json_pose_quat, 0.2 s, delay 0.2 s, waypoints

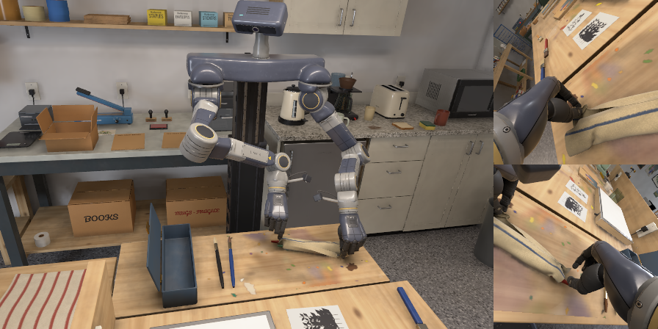R 429 -1 59, 0 0 -100, 98 -22 0, 9, tips 15 29 124, 15 64 125, 7 44 74, -10 40 66, -21 39 60. L 529 194 25, 0 0 -100, -100 10 0, 0, tips 14 -39 125, 17 -52 126, 6 -45 63, -10 -43 56, -22 -42 51. Base. Camera 1336 -342 777, -87 21 -44, 21 98 5
{"right": {"position": [0.429, -0.001, 0.059], "rotation": [0.001, 0.781, 0.625, 0.000], "gripper": 0.009, "thumb": [0.015, 0.029, 0.124], "index": [0.015, 0.064, 0.125], "middle": [0.007, 0.044, 0.074], "ring": [-0.010, 0.040, 0.066], "little": [-0.021, 0.039, 0.060]}, "left": {"position": [0.529, 0.194, 0.025], "rotation": [0.001, 0.671, -0.741, 0.000], "gripper": 0.000, "thumb": [0.014, -0.039, 0.125], "index": [0.017, -0.052, 0.126], "middle": [0.006, -0.045, 0.063], "ring": [-0.010, -0.043, 0.056], "little": [-0.022, -0.042, 0.051]}, "base": [0.000, 0.000, 0.000]}

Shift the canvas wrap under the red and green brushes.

{"right": {"position": [0.442, 0.012, 0.044], "rotation": [0.002, 0.781, 0.624, -0.001], "gripper": 0.006, "thumb": [0.015, 0.032, 0.124], "index": [0.015, 0.060, 0.125]}, "left": {"rotation": [0.003, 0.670, -0.743, 0.000], "thumb": [0.017, -0.054, 0.120], "index": [0.018, -0.038, 0.121], "ring": [-0.011, -0.043, 0.055], "little": [-0.021, -0.041, 0.051]}}
